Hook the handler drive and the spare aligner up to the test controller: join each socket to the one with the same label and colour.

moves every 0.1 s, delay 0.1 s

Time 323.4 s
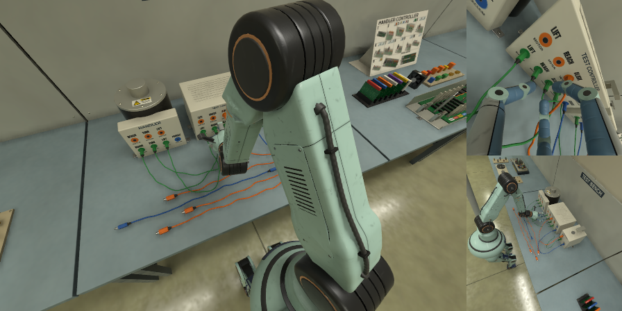C555 R487639375482547586580456541031t500476646i520512646m480512647e514528304 E478555

R513485495494518500500
R514487496494517499500
R515490497495517499500
R516493497495517499500
R518496497496517500500
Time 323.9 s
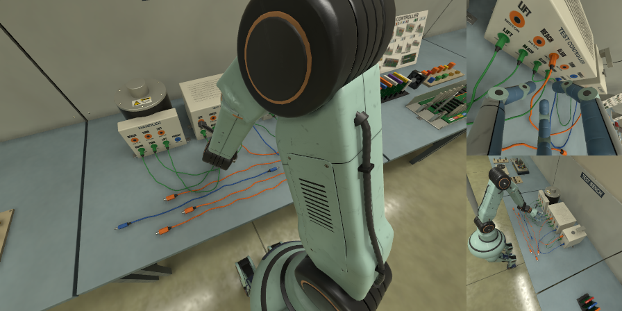C555 R495633372509556583590459518031t500476646i520512646m480512647e517520294 E478555

R520498496497517500500
R524501495498518500500
R527501496499518500500
R530500497500518500500
R533499497500518500500
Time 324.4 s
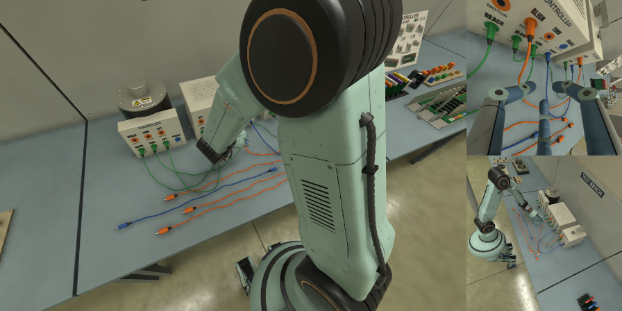C555 R509632369534559573591460490031t500476646i520512646m480512647e517519293 E478555

R535500497499518499500
R536501497499518499500
R536503497500518500500
R536503498500518500500
R536503497500518500500
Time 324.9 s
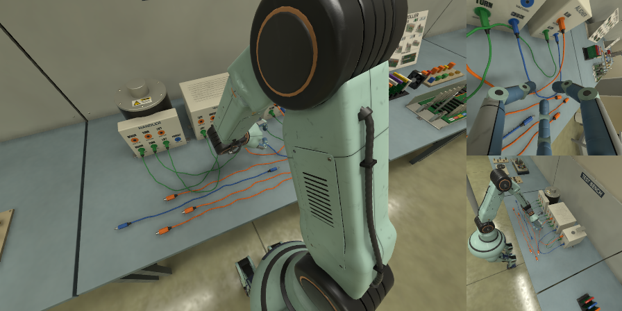C555 R529633367556560557583460461031t500476646i520512646m480512647e520520296 E478555

R537504497500518500500
R537506496500517499500
R539510495500517498500
R540515496500517498500
R541519497501518499500
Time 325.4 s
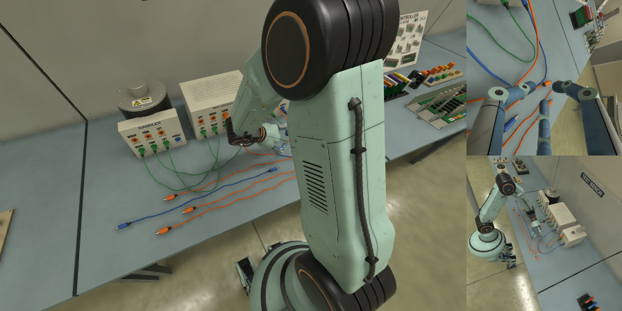C555 R552638364573559534563459434031t500476646i520512646m480512647e524525305 E478555

R540522498501518499500
R536525499500517498500
R531528501500514499500
R527529504500511499500
R520526504500508500500
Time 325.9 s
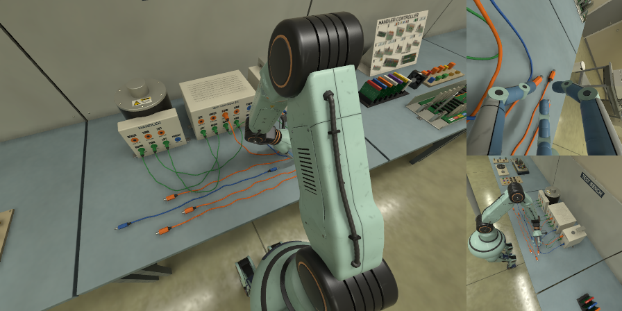C555 R570650364581558512542459419031t500476646i520512646m480512647e528534318 E478555

R512520503501505500500
R506511501
hold
R500500500
hold
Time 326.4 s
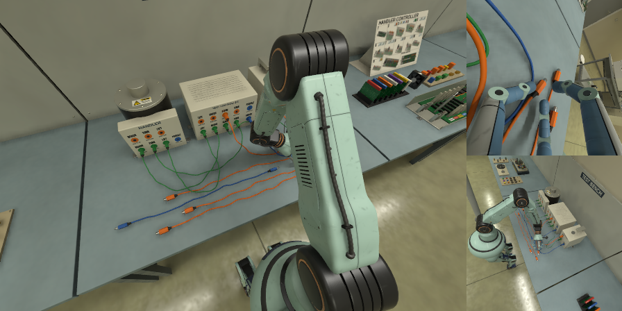C555 R575657365582557508537459416031t500476646i520512646m480512647e530542325 E478555

hold
R505503501500499500500t500497500i503502500m497502500
R510505502
R510506502499499500500
R507506501
R502506500
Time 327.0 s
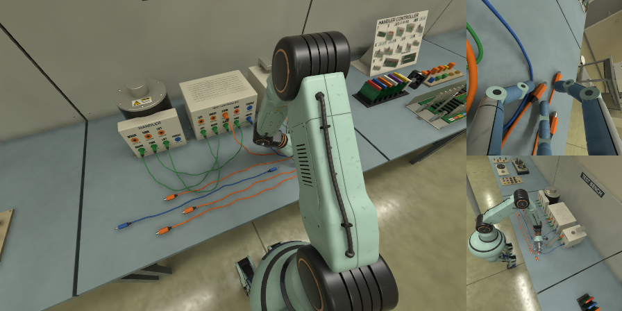C555 R578659365582557508537459417037t500473646i523513646m477513647e532543326 E478555

R500505500
R500504500
R500504500
R500503500
Rt500499501
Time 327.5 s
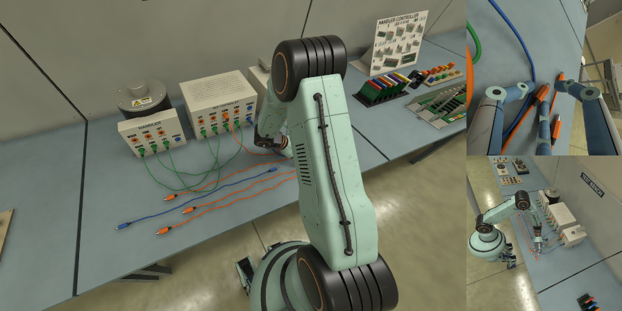C555 R579661365582557509538459417037t500474646i523514646m477513647e532545328 E478555

Rt500498501
hold
Rm499499500
Rt500497501
hold
Rt500496502
Rt500503501i496497500m505496500
Rt500510501i490494500m510494500
Rt500512500m511494500
R501502499t500508500i490494500m507496500
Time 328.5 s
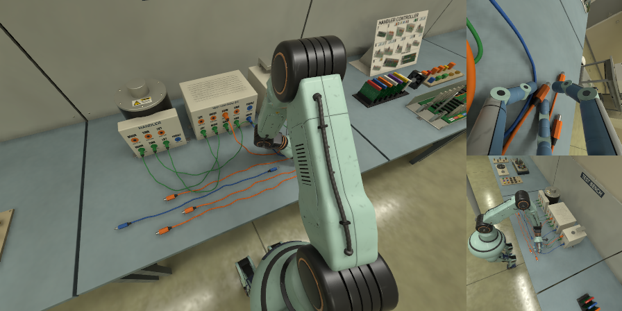C555 R579662365582557509538459417025t500480647i518511647m482510647e532545328 E478555

Rt500505498i496497498m506496497
Rt500506498i496498498m506495497
Ri497498498m506495497
Rt500506498
hold
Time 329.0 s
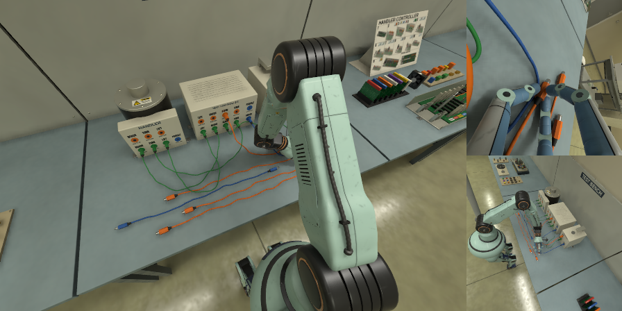C555 R579662365582557508538458417013t500484647i510506645m488510647e532545328 E478555

hold
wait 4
R500497500
R500493500m505494497
R499487499t500506497
R498484499i499500500m506494497
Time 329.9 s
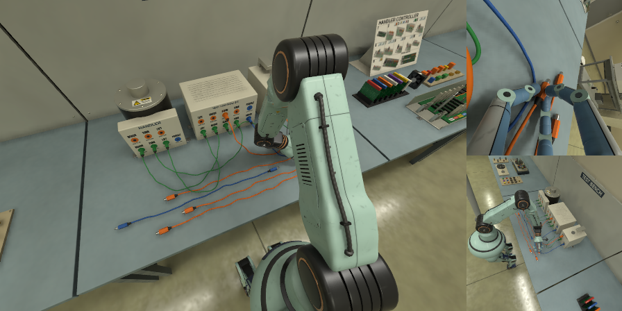C555 R579659365582557508538458417012t500484647i509505644m488510647e532543326 E478555

R498486499
R498492499500500500500
R499496500m506493497
Ri499499499
hold
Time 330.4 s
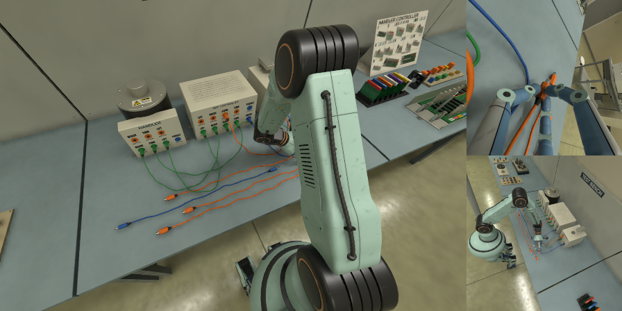C555 R578655365581557509538459417012t500485647i509505645m488510647e532540324 E478555

Rm506493496
Rt500506497
Rm507493496
hold
R500498500t500508497i497499499m508492496
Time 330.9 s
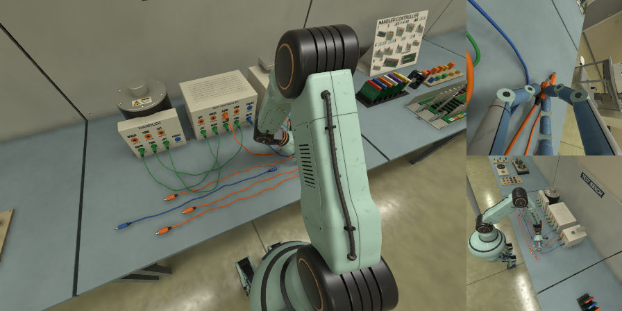C555 R578655365581557509538459417012t500484647i509505644m488510647e532540324 E478555

R500491500t500509496i496498498m509491494
R500482499500499500500
R497474499500495500500
R493470499500490500500
R486469499500487500500
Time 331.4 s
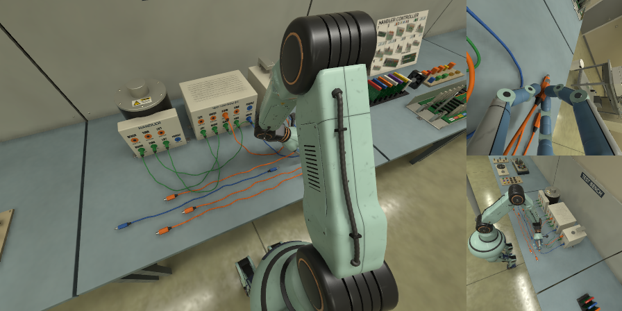C555 R577646365581557513542459419011t500485647i508505644m488510647e532534319 E478555

R479471498500486500500
R474474499500485500500
R473477499500485500500
R473481499500485501500
R473483500500485501500
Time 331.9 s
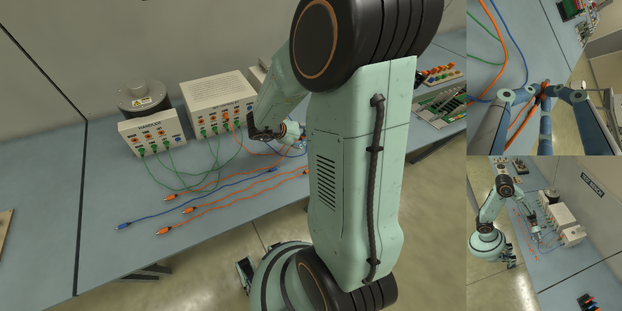C555 R564632365574558535563459434011t500485647i508505644m489510647e531521303 E478555

R473485501500485500500
R473485501500485500500m508490494
R472485501500485500500
R471486501499485501500
R470487502499485501500
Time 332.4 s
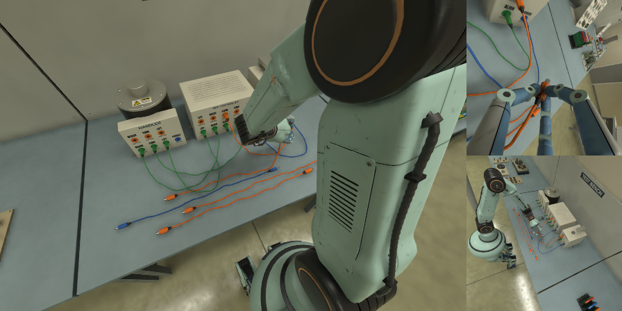C555 R548623366561558554579459455011t500485647i508505644m489510646e531514290 E478555

R471488502500485500500
R471491503500485500500
R470492504500485501500
R470494504499485501500
R472496504499484501500
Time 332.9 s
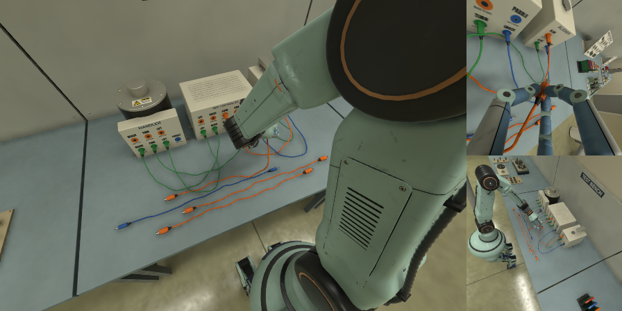C555 R530618368541559570590459482011t500485647i508505644m489510646e532510281 E478555

R471499504500484500500
R471501504501485500500
R470503504501484500500t500509496m508489495
R471505503500484501500
R471507503500484501500
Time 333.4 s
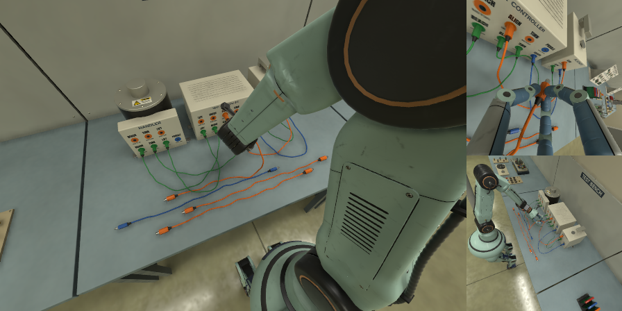C555 R515618370521558578591459506011t500485647i508505644m488510647e532510280 E478555

R472508504500485500500
R472509505500485500500
R472509506501484501500
R473511507501484501500
R474513508500485500500
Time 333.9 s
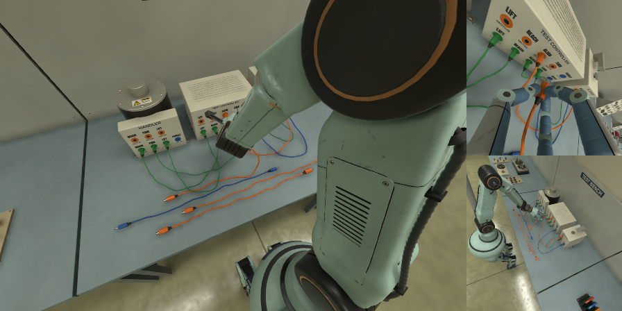C555 R499623372498558581586459531010t500485647i508504644m488510647e528512284 E478555

R474516509500489500500
R474519511500493501500i498498499m508488494
R475520515500495502500
R480518518500497501500
R487513518500498501500
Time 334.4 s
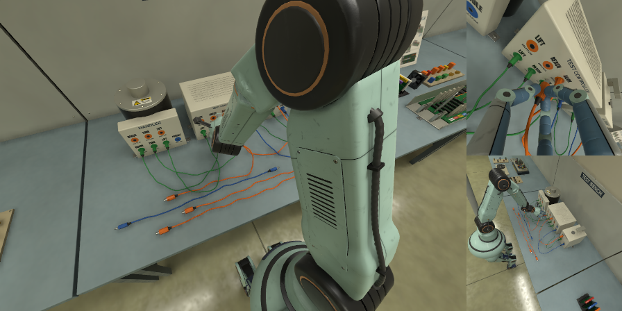C555 R485632379485558580580460544010t500485647i508504644m488509647e521519294 E478555

R492507515
R497502509
R499500503
hold
hold
hold
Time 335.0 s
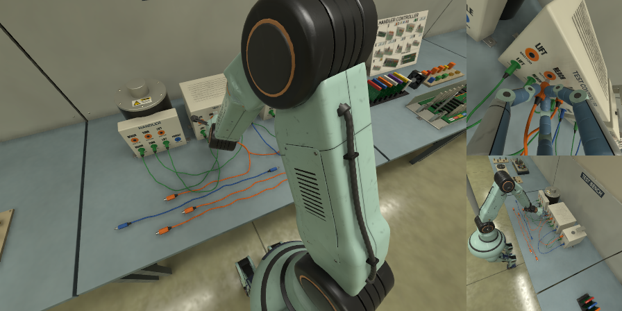C555 R481635384483558580580461545010t500485647i508504644m488509647e518523300 E478555

R499501501502499500500
R499502503504498501500
R499502504504498501500
R499502504504498501500
Rt500510496i499499500
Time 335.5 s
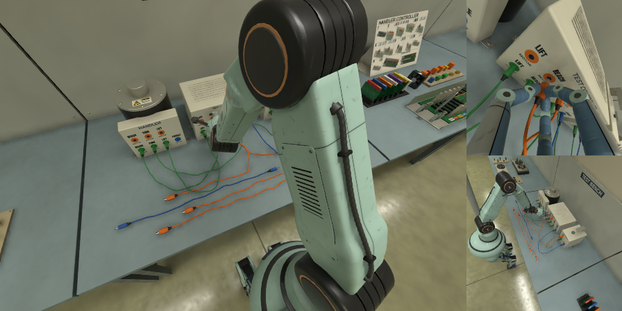C555 R481636386481554582579459545010t500485647i508504644m488509647e517525301 E478555

hold
hold
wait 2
R500499500
R500499501
R499499501
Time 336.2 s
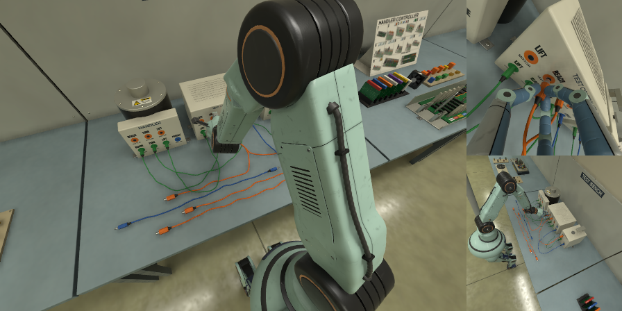C555 R481636386480553583579459545010t500485647i508504644m488509647e517525302 E478555

R499499501
R500500502
R501501502
hold
R500501501
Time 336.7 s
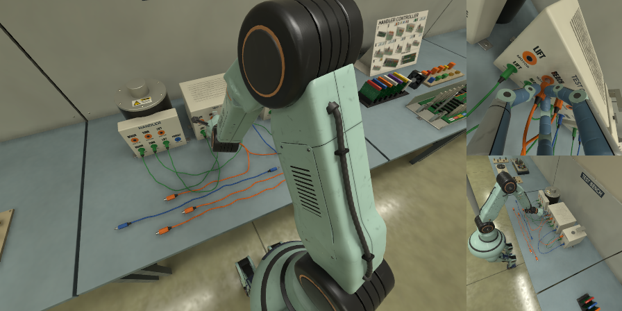C555 R481636387480553583579459545010t500485647i508504644m488509647e517525303 E478555

R500501502
hold
R499500501
R499500501
hold
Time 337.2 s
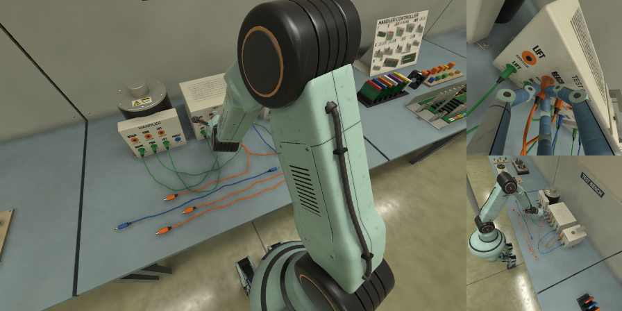C555 R481636387480553583579459545010t500485647i508504644m488509647e517526303 E478555

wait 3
R500500501
Ri500499500
hold
hold
Rt499515492i495496496m513485490
R500499501t499517490i490494493m516482487
R499499502t499518490m517482487
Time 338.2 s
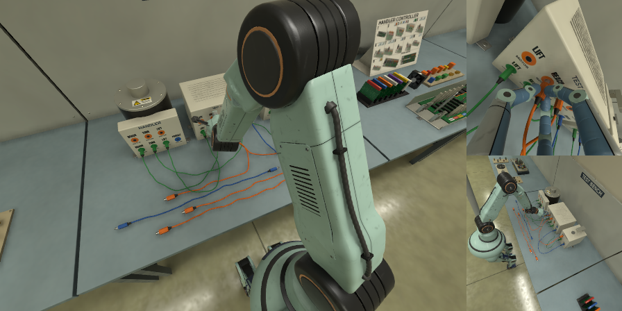C555 R480636388480553583579459545010t500485647i508504644m488509647e517526303 E478555

R499500502t499515492i494496496m514484489
R499501502t499513494i497497498m512485491
R499501503t499514493i495496497m514484489
R499501504t499516492i493495496m516482488
R499500504t499517491i492494495m517482487
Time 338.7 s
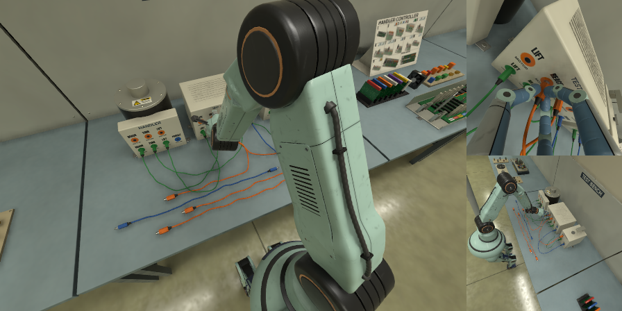C555 R480636388480553583579459545009t500485647i507503643m488509647e516526303 E478555

R499500504t499517491
Rt499517491i492495495
R498501505
hold
R498501506
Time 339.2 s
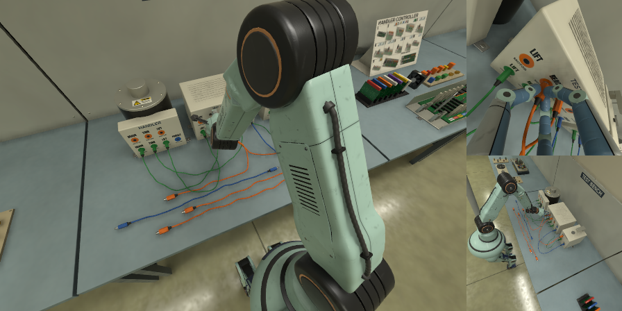C555 R480636389480553583579459545009t500485647i506503643m488509647e516526304 E478555

R498500506
R498500507
R498500508t499517491i494495496
R498501507
hold
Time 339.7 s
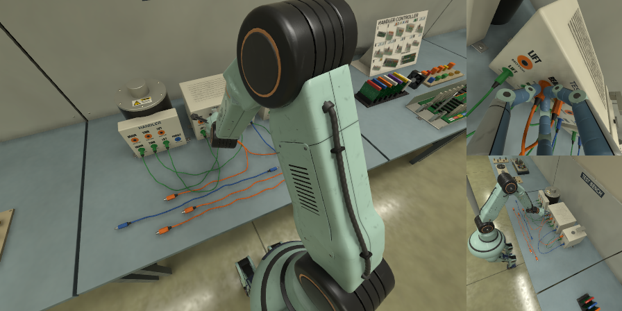C555 R479636390480553582579459546009t500485646i506503643m488509647e516527304 E478555

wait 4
R499500502
R500500499t499513494i496497498m515488491
R500500498t500504498i499499499m505495497
Rt500499500i501501500m499500500
R501500498t500497500i503502500m497501500
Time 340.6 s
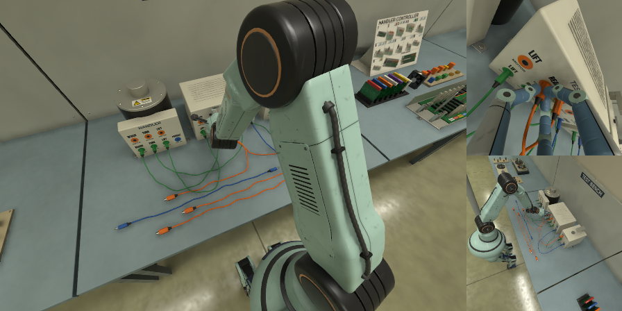C555 R480636390480553583579459545010t500485647i507503643m488510647e516526304 E478555

R501500497t500495499i505503500m496501499
R503501492t500491500i510506502m492503499
R504501489t500493500i510506503m492502499
R503500492t500496500i509505503m495501500
R501500497i505503502
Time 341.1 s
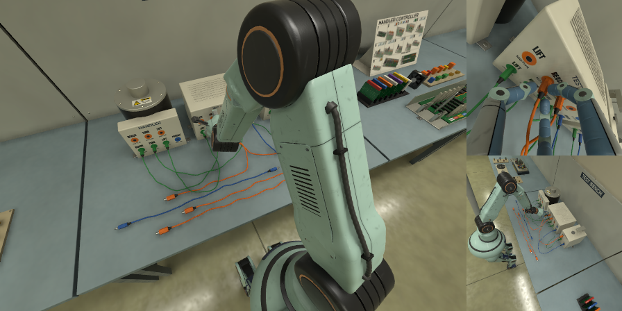C555 R481636386480552583579459545029t500475647i516509645m479512646e517525303 E478555

Rt500501500i503502501
Rm501500500
R501499499500499500500
R502494492499496499500
R504488485498492499500
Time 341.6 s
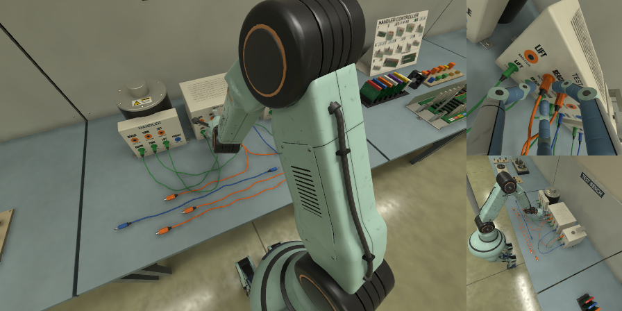C555 R481636385479553582578459546032t500476647i520511647m479512646e517525302 E478555

R504485480498488498500
R504488478498485498500
R501492480498483499500
R498497482499483499500
R494499483499482500500
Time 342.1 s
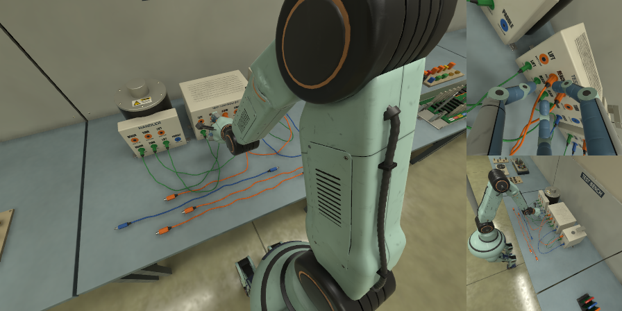C555 R482630374461556573563458566032t500476646i520512647m479512646e526518295 E478555

R491500483499482500500
R489500483499482500500
R488499484500482500500
R487499485500483500500
R486500485499483500500
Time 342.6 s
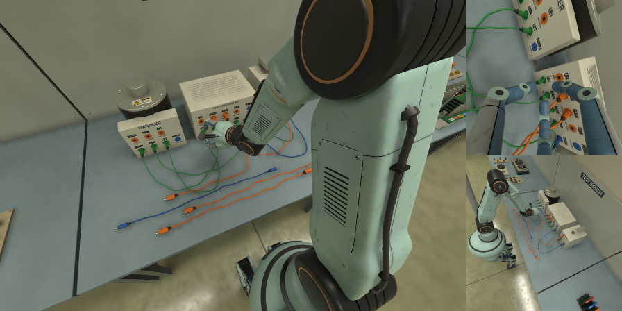C555 R475629364438557554535458584032t500476647i520512647m479512646e530516294 E478555

R486501484499482500500
R487501482499482500500
R487500481500483500500
R488501480500483500500
R489503478499482500500
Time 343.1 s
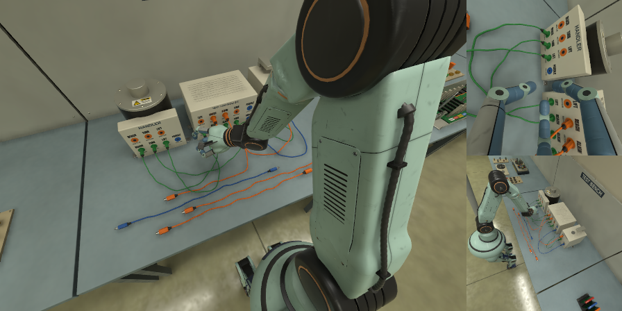C555 R468630354426557534509458590032t500476647i520512647m479512646e530517295 E478555

R489506476499482500500
R488509474500482500500
R488511474500483501500
R488513474500483501500
R487515475500482500500
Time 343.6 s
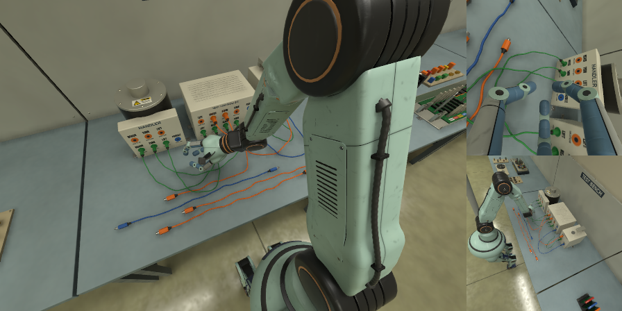C555 R462634340418557508480459589032t500476647i520512647m479512646e528519299 E478555

R486516475499482500500
R485517475499483500500
R483519477500483500500
R483522480500483500500
R482528482500485500500
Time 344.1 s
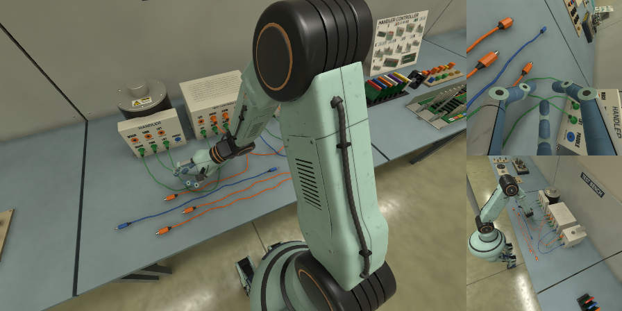C555 R454644326420557481452459578032t500476647i520512647m479512646e521527307 E478555

R482532483500487500500
R486528487500490500500
R490520492500494500500
R495510496500497500500
hold
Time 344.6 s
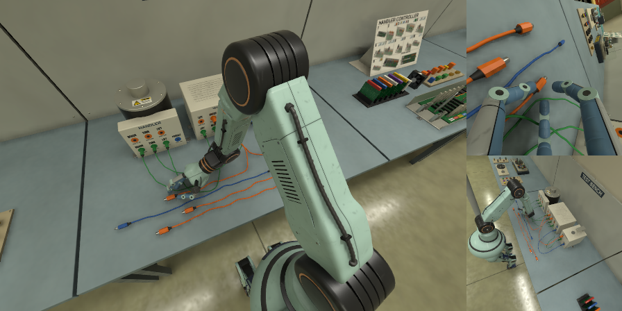C555 R446657318425557466438459567032t500476647i520512647m479512646e511539315 E478555

hold
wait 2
R494503496502502496500t500502499i497498499m502498499
R488505493503504492500t500507498i492495497m508495497
R488505493503503493500t500503499i496498499m503498499
R492506496502502496500t500506498i492496497m508495497
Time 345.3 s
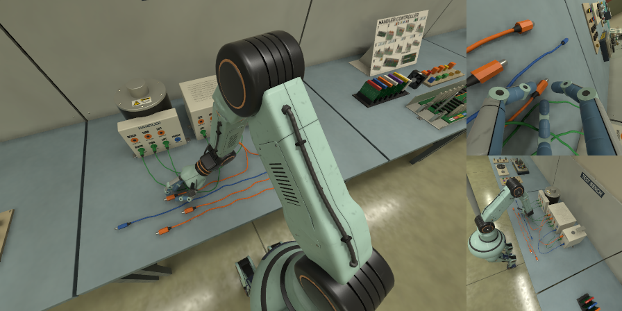C555 R444659317428562470438461568026t500478646i518510646m481511645e508538312 E478555

R497506498t500497502i504503502m496502502
R499505500m496502502
R500505500
R499504500t500498500
R500502500
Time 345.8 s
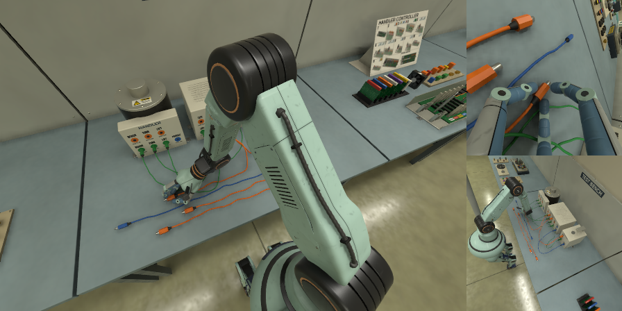C555 R442662316430565472437462568027t500479647i518511646m482511646e506539311 E478555

hold
Rt500498501
hold
Rt500497501
hold
Rm499501501
Rt500496501
R500502501t500503501i496497500m504497501
Rt500509501m509495500
Ri495497500m505497500
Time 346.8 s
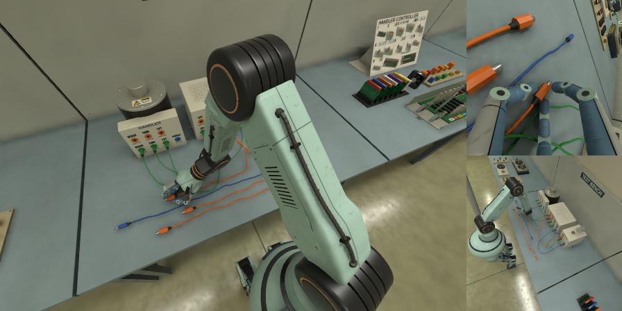C555 R442662316430565472438462568027t500479646i519511647m481511647e505539312 E478555

Rt500505500i495497500m506496499
Rt500499500i495497500m501498499
Rt500504498i497498498m506495497
Rt500507497i495497497m509493495
hold
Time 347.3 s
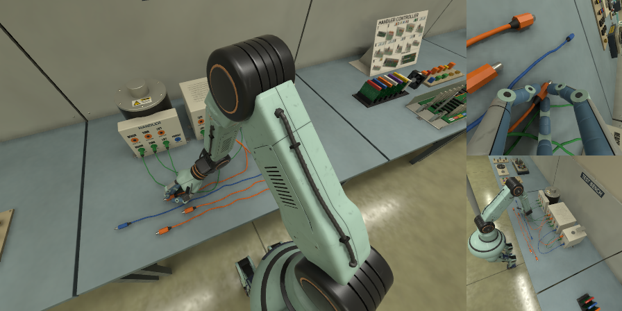C555 R442662316430565472438462568015t500485647i512507647m485510648e505539312 E478555

hold
Rt500505498i500501500m506494497
hold
hold
hold
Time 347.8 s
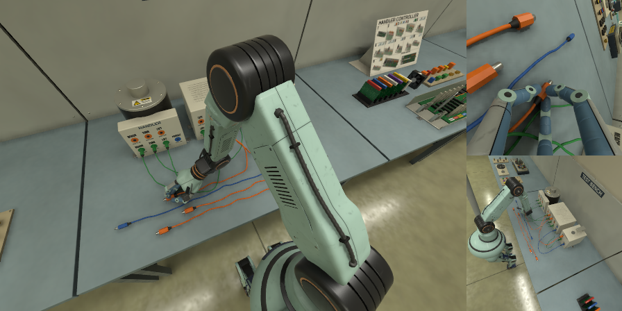C555 R442662316430565472438462568013t500486647i510506645m486511648e505540312 E478555

hold
R500493500
R498486499500501500500
R486486497500504501500
R474490495499507502500
R467491495499508502500
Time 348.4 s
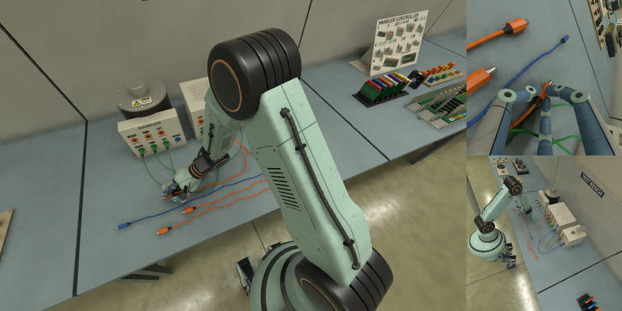C555 R439658315429565474440462570013t500486647i510506645m486511648e506536309 E478555

R467491498500510502500t500506498i499499500m507493497
R473489501500512502500
R478487504500515501500i498498499m508492496
R480484507500516501500t500507497i498498498m509492495
R480483509500516502500t500508496i497498498m510491494
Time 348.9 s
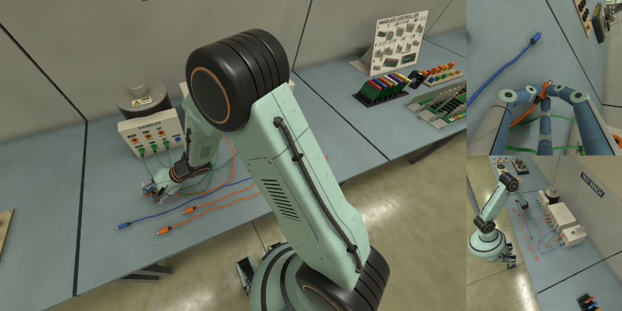C555 R423652315423563489456461581012t500486647i509506645m487511648e500534301 E478555

R482483511500516502500i498500499m509492495
R484484512501516501500m509491494
R487485513501517501500t500507497
R490486514500517501500t500508497i498499499m510490494
R493487514500516501500t500509496i497499498m511490493
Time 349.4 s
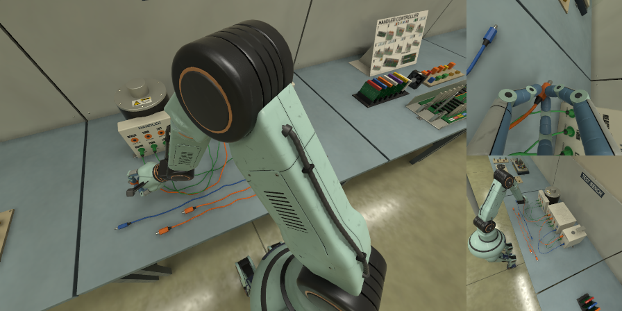C555 R414644322422561513483460590011t500487647i508505644m487511648e500529294 E478555

R494489513501516501500m511489493
R495490513501516500500
R495489513501516500500
R496489513500517501500i498499499
R497491512500516501500
